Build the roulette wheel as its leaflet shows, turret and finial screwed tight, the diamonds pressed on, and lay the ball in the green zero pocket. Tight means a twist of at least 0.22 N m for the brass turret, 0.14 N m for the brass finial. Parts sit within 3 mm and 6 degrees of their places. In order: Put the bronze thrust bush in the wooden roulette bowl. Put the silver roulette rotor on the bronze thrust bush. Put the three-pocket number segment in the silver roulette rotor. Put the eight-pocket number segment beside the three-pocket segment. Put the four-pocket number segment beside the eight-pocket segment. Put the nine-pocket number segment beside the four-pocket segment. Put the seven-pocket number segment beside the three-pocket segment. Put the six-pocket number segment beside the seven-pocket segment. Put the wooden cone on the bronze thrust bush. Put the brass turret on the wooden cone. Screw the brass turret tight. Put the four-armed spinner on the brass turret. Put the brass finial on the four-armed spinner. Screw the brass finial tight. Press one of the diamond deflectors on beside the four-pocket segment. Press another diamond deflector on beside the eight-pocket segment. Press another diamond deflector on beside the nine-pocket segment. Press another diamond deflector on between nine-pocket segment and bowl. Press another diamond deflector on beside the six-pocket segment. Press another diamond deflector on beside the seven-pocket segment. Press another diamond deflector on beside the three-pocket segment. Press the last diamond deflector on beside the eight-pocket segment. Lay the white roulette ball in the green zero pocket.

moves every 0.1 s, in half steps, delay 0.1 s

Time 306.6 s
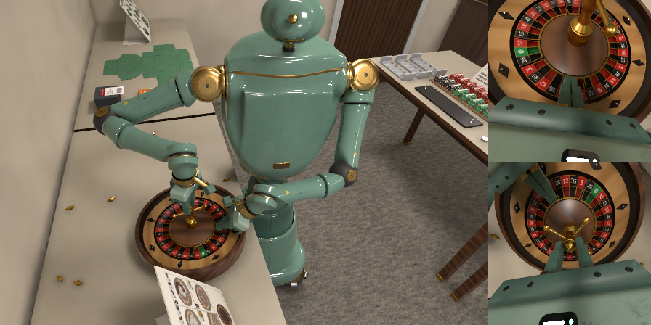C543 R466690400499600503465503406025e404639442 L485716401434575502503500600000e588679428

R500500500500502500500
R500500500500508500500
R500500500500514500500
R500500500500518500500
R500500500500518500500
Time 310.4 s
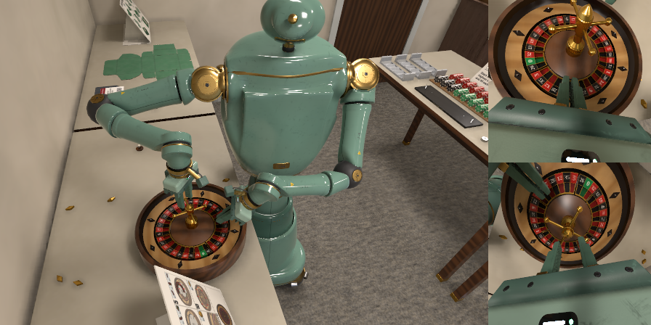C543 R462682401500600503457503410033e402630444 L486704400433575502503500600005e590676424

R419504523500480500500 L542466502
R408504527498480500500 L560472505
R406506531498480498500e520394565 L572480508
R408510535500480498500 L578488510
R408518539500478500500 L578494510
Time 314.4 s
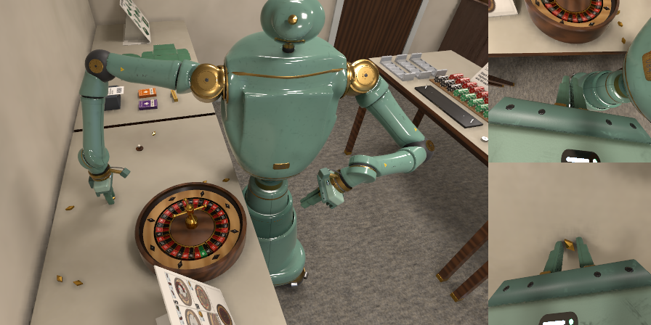C543 R386724438498600503520503402026e399608468 L553692407434575502503500600005e650664443

hold
R500500500
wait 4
R500498500500500500474
hold
hold
hold
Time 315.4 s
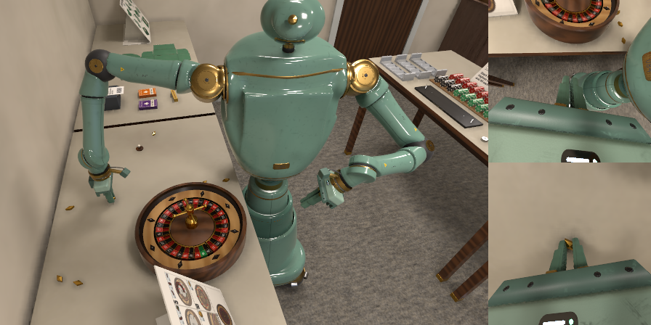C543 R386724438498600503520503402012e399608468 L553692407434575502503500600005e650664443

hold
hold
R500486500
R500470500
R500450502
R504436500
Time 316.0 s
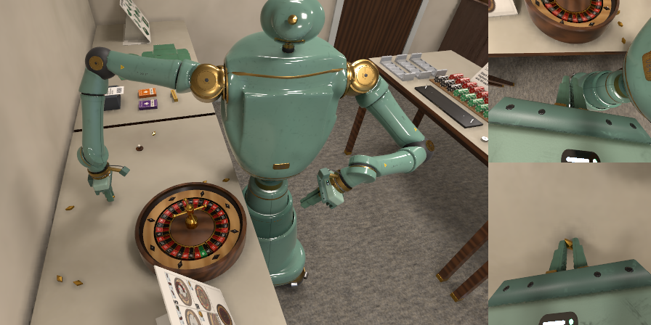C543 R386721438498600503520503402013e400605470 L553692407434575502503500600005e650664443

R517438489500508500500
R533448478500518500500e511468517
R550462467500528498500
R562470460500534498500
R567474456500536500500
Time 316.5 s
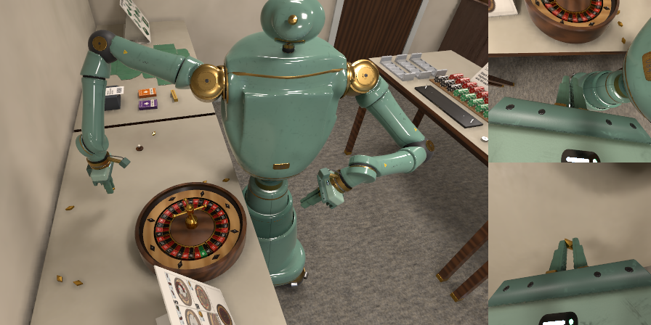C543 R393707434498600503508503400013e403596475 L553692407434575502503500600005e650664442

R567474456500536500500
R567476454500536500500
R567480454498536500500
R569490454498536498500
R571498452500536498500
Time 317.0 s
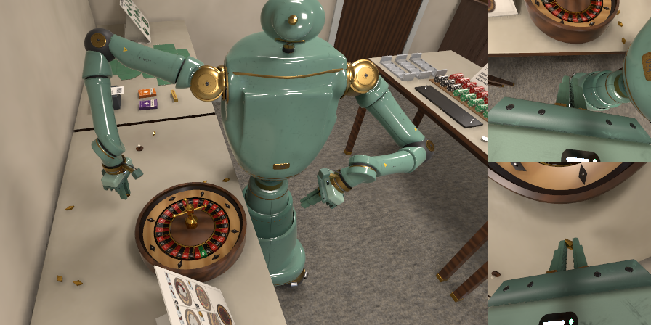C543 R409700422498600503478503403012e403593469 L553692407434575502503500600005e650664442

R569502450500536500500
R565502454500534500500
R554502461500530500500
R542506472500524498500
R525518483498514498500
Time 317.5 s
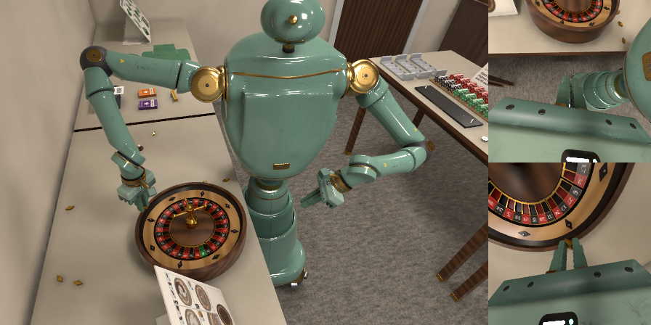C543 R427700407499600504446503416012e400603459 L553692407434575502503500600005e650664442

R513530491
R506528496
R502520500
hold
R500502502
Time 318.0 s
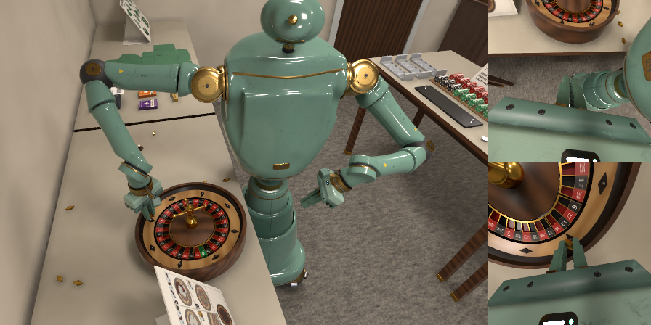C543 R431706405501600503441503420012e399610456 L553692407434575502503500600005e650664442

hold
R500500500
hold
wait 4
R500504500502500502500
R500510500
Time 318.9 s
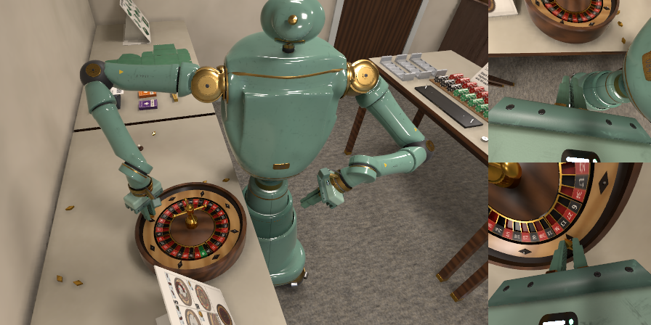C543 R431707405501600503441503419012e399610456 L553692407434575502503500600005e650664442

R500512500
R500510502500502500500
R500506502
hold
hold
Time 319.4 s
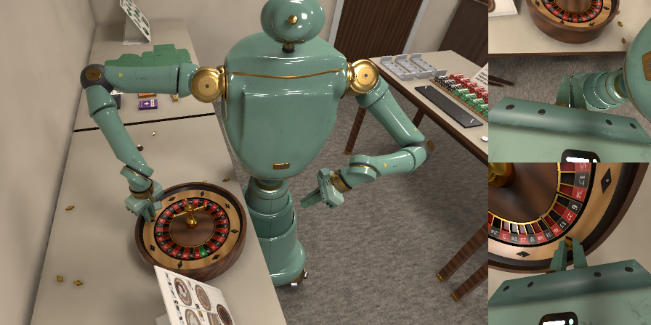C543 R431709405500600504440503420012e399612455 L553692407434575502503500600005e650664442

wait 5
R500500500
R500500498498500500500
R500502498
R500504500
R500506500
R500506500
R500504500
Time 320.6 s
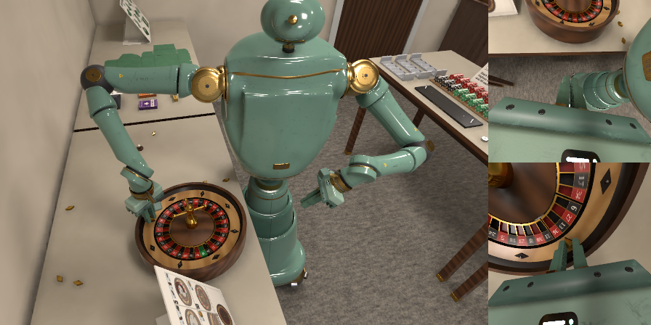C543 R431710404500600503440502420012e399613454 L553692407434575502503500600005e650664442

R500502500
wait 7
R500500500
R500504502
R500506502
R500506502
R500508500
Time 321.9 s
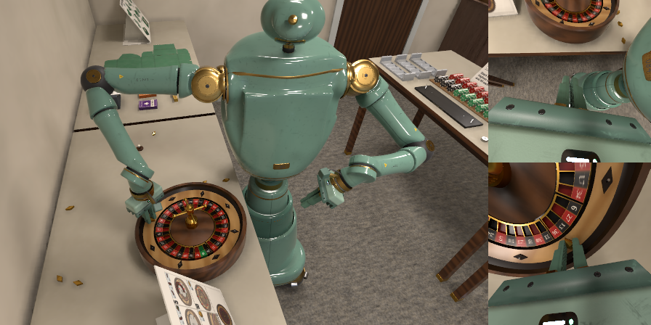C543 R431711405500600503440502420012e399613454 L553692407434575502503500600005e650664442

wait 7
R500504500
R498502500
R500498500
R500496500
hold
hold
hold
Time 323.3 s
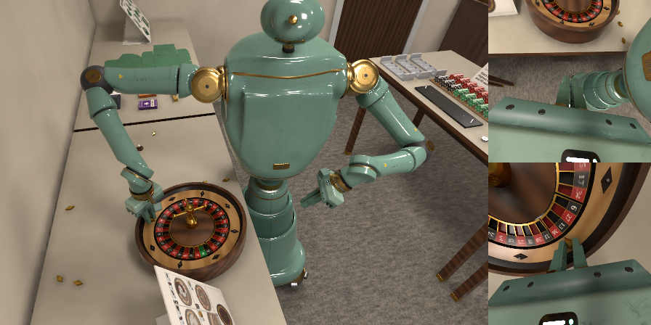C543 R431711404500600503440502420012e399613454 L553692407434575502503500600005e650664442

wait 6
R500502500
R500504500
R500506500
R500508500
R500510502
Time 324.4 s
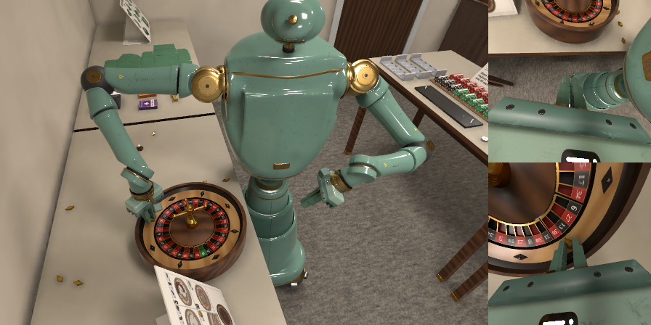C543 R431711404500600503440502420012e399614454 L553692407434575502503500600005e650664442

R500512502
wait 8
R500508502
R500504500
R500500500
R500498500
R500496500
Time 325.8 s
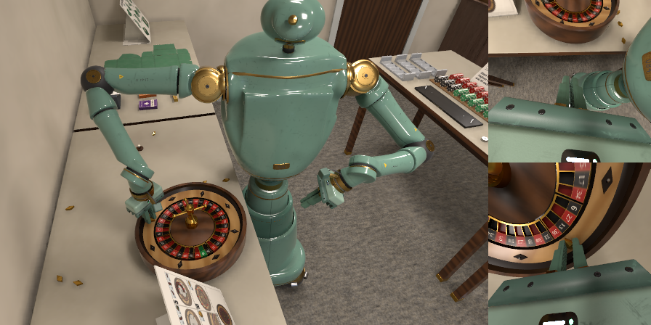C543 R431711404500600503440502420012e399614454 L553692407434575502503500600005e650664442

hold
hold
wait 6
R500504500
R500506500
R500508500
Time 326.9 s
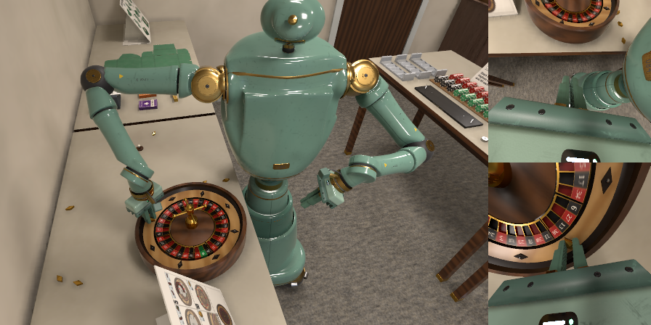C543 R431711404500600503440502420012e399613454 L553692407434575502503500600005e650664442

R500510502
R500514502
R500516502
L498500500
hold
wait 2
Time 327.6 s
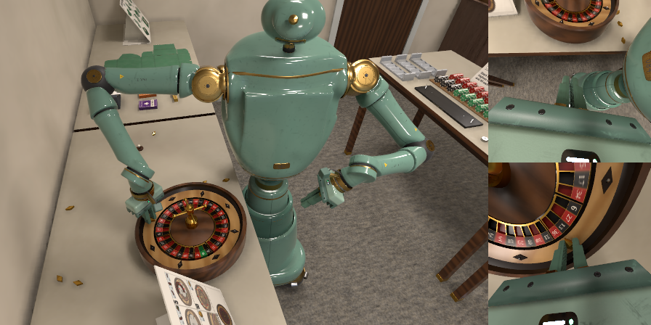C543 R431711404499600502440502420012e399614454 L553692408434575502503500600005e650664443

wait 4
R500512500
R500508500
R500504500
R500502500
R500500500
hold
hold
R500500500500500500509
hold
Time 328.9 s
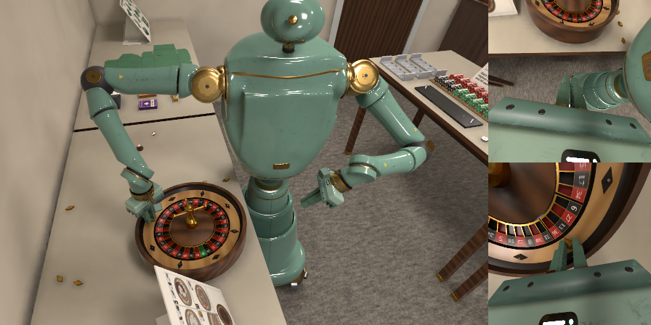C543 R431711404500600503440502420012e399614454 L553692407434575502503500600005e650664443

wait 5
R500498500
R500496500
hold
R500496500
hold
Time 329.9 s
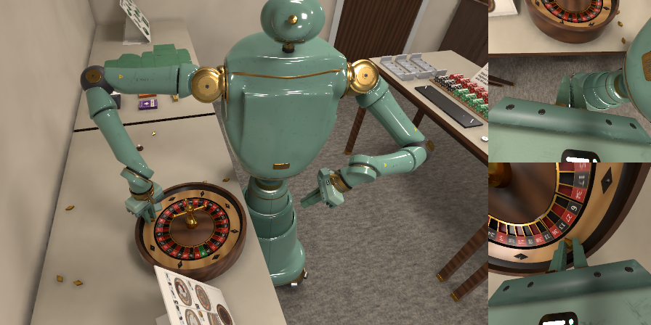C543 R431711404500600503440502420013e399613454 L553692407434575502503500600005e650664443

hold
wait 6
R500500500500500500514
R500500500500500500505
hold
R500500502
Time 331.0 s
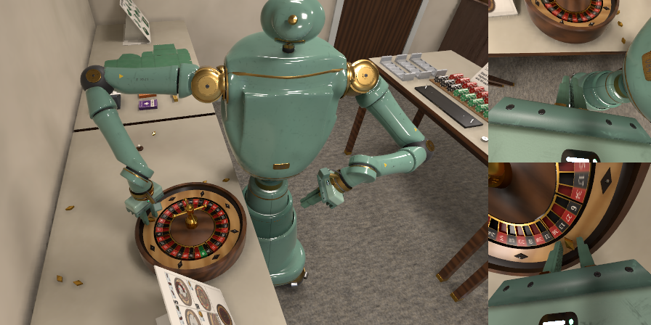C543 R431711404500600503440502420018e399613454 L553692407434575502503500600005e650664443

hold
hold
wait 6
R500494500
R500488500
R500488500
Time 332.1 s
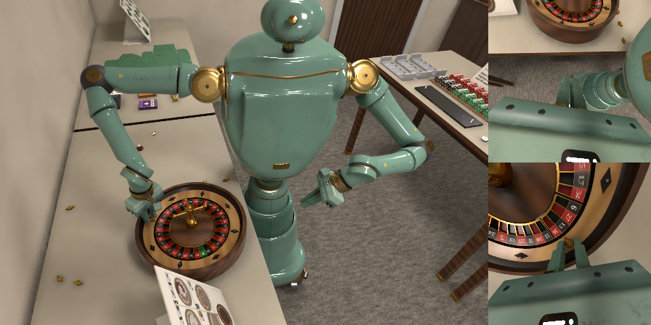C543 R431710404500600503440502420018e399613454 L553692407434575502503500600005e650664443

R500490500
hold
hold
hold
R500500504500500500482
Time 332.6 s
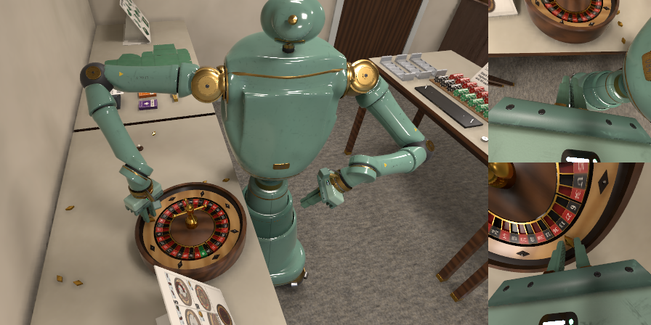C543 R431708404500600503440502420018e399611455 L553692407434575502503500600005e650664443

hold
R502500504
R502500504
R500500504
R500502502
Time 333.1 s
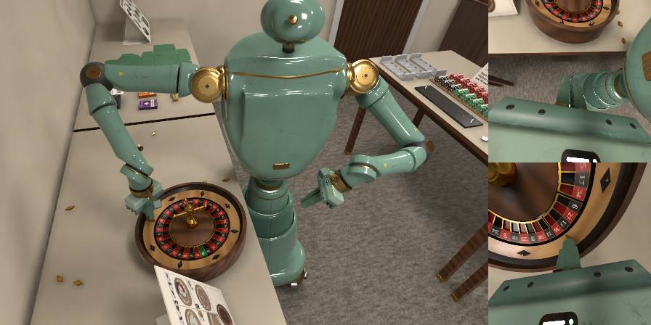C543 R431708405500600503440502420000e399611455 L553692407434575502503500600005e650664443

R500506502
R502508500
R502510500
R502516500
R502520500
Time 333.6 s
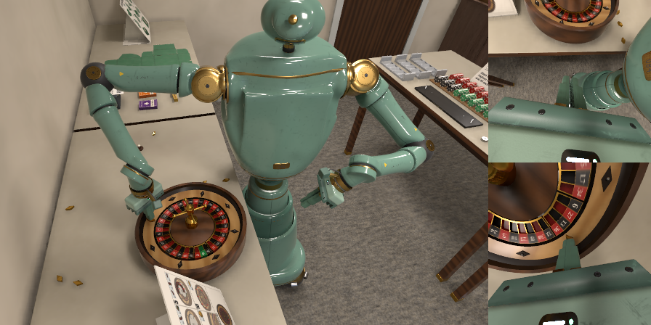C543 R431709405499600503440502420000e399612455 L553692408434575502503500600005e650664443

R502524500
R502526500
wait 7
R502518500
R500512500
R502504500
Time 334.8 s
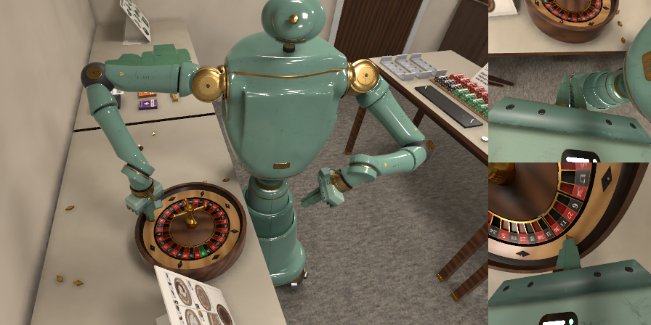C543 R431709405499600503440501420000e399612455 L553692408434575502503500600005e650665443

R502496500
hold
R500496500
hold
hold
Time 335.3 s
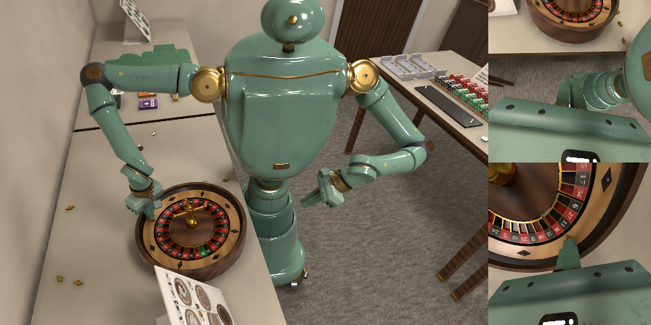C543 R431709405500600503440502420000e399611455 L553692407434575502503500600005e650664442

R500500498500500500519
R500500496
R500500496
R500500496
hold
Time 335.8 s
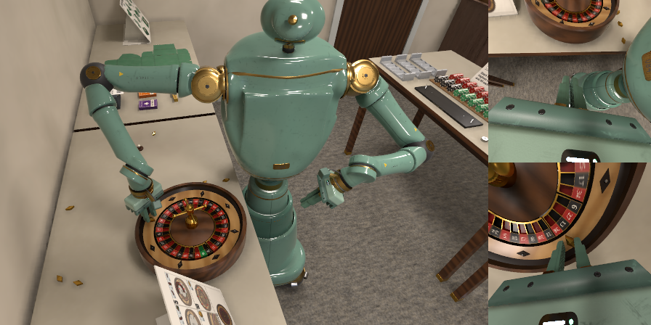C543 R431709405500600503440502420019e399611455 L553692407434575502503500600005e650664443

R500504500
R500510500
R500516500
hold
hold
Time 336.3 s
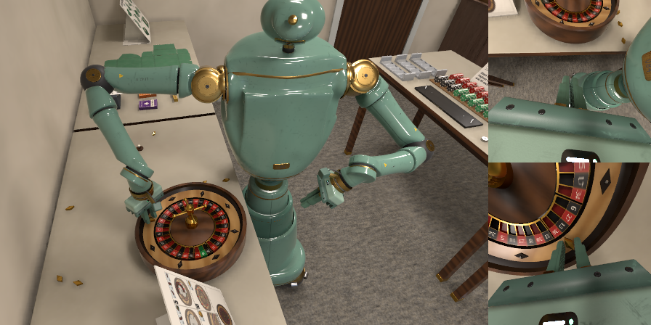C543 R431711404500600503440502420019e399613454 L553692407434575502503500600005e650664443

hold
hold
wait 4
R500500502500500500497
R500500500500500500496
R500500500
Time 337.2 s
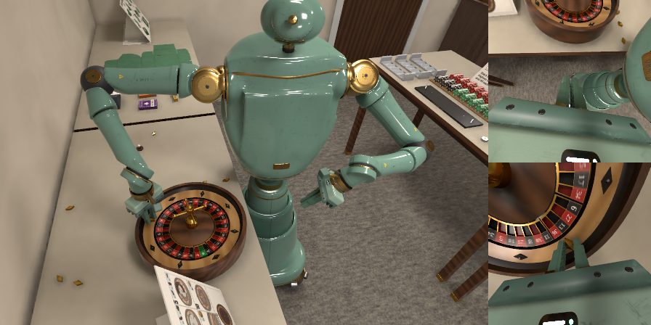C543 R431711404500600503440502420015e399613454 L553692407434575502503500600005e650664443

R500500500500500500497
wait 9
R500498500
hold
R500496500
hold
R500496500500500500496
R500496500500500500509
hold
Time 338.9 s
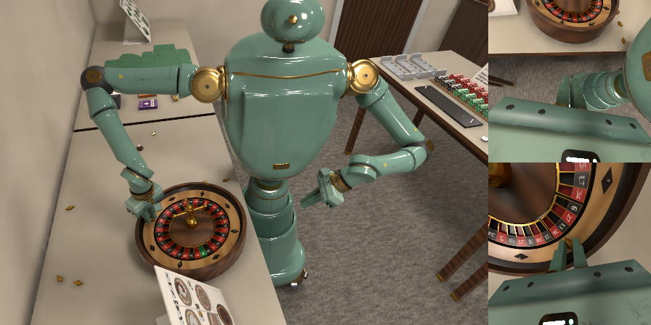C543 R431711404500600503440503420013e399613454 L553692407434575502503500600005e650664443

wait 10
R500498500498500500504
hold
hold
hold
hold
hold
hold
R500496500
hold
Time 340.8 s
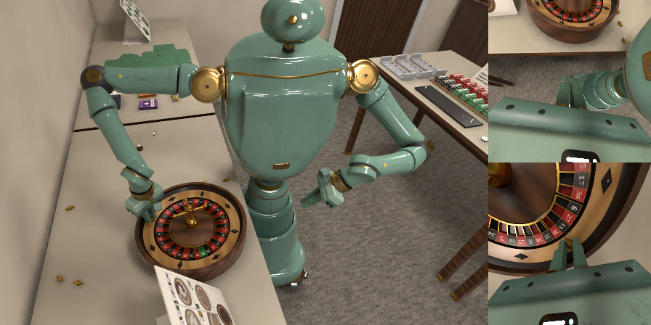C543 R431711404500600503440502420013e399613454 L553692407434575502503500600005e650664443

hold
R500498500
hold
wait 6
R500498500500500500490
hold
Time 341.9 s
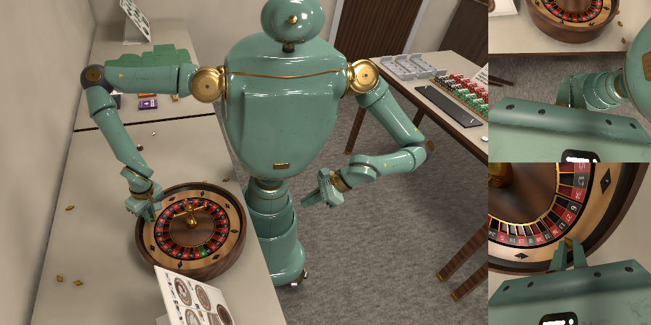C543 R431710404500600503440502420013e399613454 L553692407434575502503500600005e650664443

R500502500
R500506500
R500508500
R498506500
R498510500
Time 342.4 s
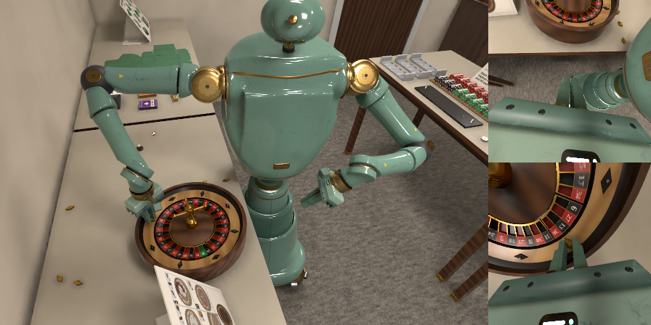C543 R431711404500600503440502420013e399613454 L553692407434575502503500600005e650664443

R498512500
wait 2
R498510500
R498506500
R498502500
R500500500
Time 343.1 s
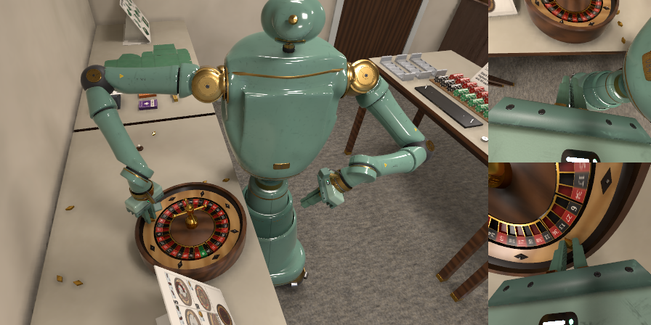C543 R431711404500600503440502420012e399613454 L553693407434575502503500600005e650665443

hold
hold
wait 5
R498500500500492500500
R498500500500484500500
hold
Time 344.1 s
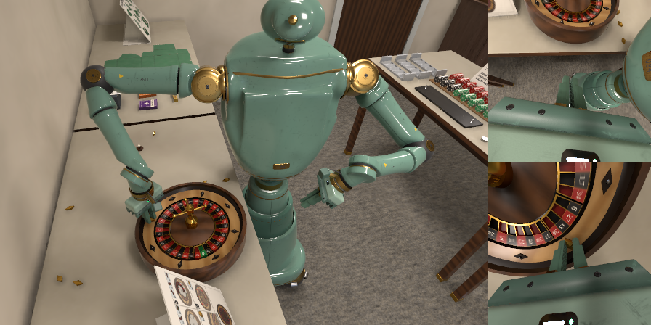C543 R431711404500600503442502419012e399613454 L553692407434575502503500600005e650664443

hold
hold
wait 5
R500498500500504502500
R500494500500508502500
R500486500500510500500
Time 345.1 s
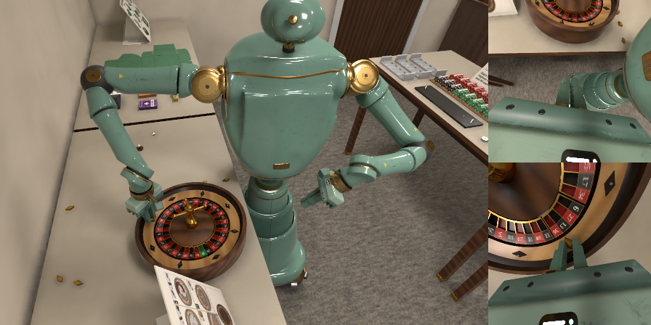C543 R431711404499600503444502417012e399613454 L553692407434575502503500600005e650664443

R500480500500508500500
R500474500e499490512
R500472500500502500500
R500480502
R500494502
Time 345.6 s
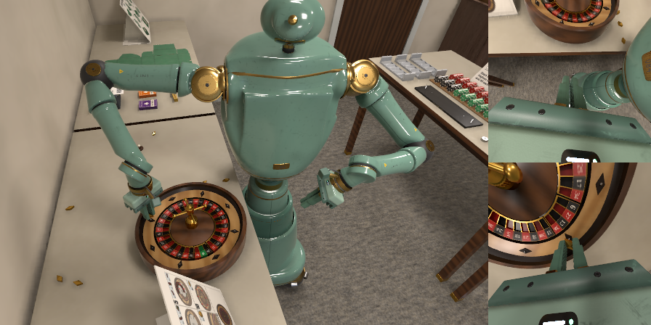C543 R431705404499600503440502420012e399610456 L553692407434575502503500600005e650664443

R502510500
R500522500
R500522502
R500514502
R500506502
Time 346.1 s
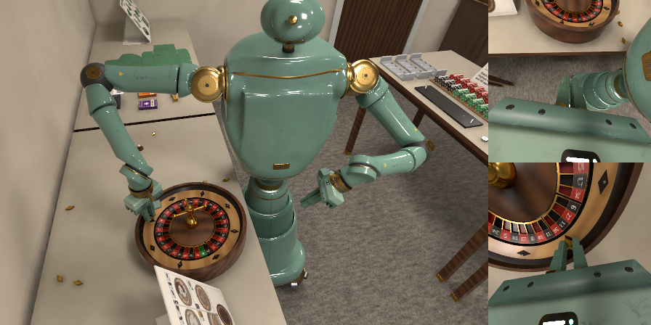C543 R431708404500600503440502420012e399612455 L553692407434575502503500600005e650664443

hold
R500500500
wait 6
R502500500
R502502500
R500504500
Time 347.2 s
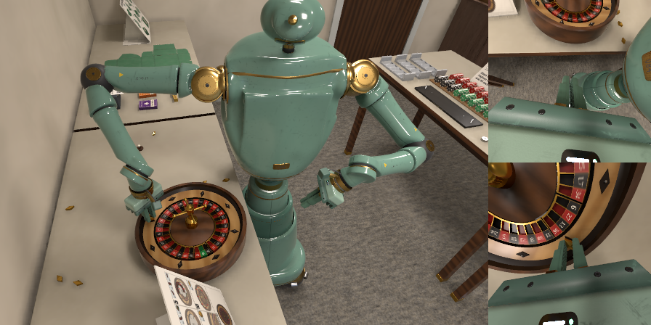C543 R431709404500600503440502420012e399612455 L553692407434575502503500600005e650664443

R500504500
R500504500
R500506500
hold
hold
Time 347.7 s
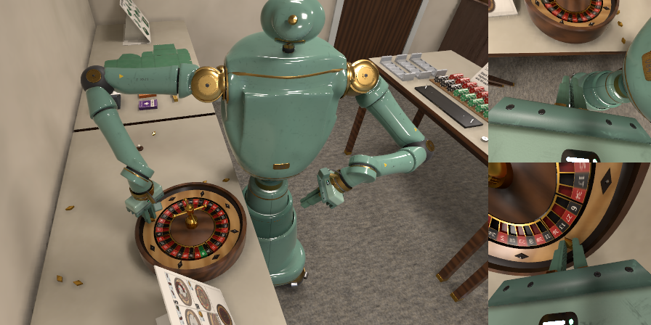C543 R431710404500600503440502420012e399614454 L553692407434575502503500600005e650664443

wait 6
R500502500
R500504500
R500506500
R500508500
R500512500
hold
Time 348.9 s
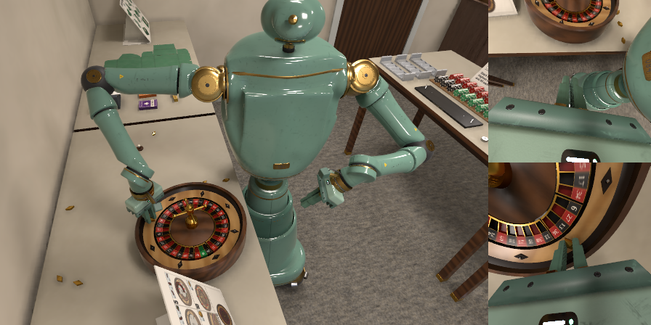C543 R431711404499600503440502420013e399614454 L553692408434575502503500600005e650664443

R500514500
hold
R500510500
R500506500
R500504500
R500502500
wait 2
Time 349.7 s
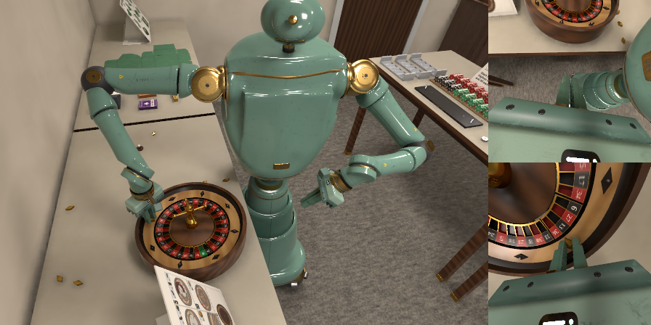C543 R431711404500600503440502420013e399614454 L553692407434575502503500600005e650665442

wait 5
R500502500500504500500
R500502500500508500500
R502502500500508500500
hold
hold
hold
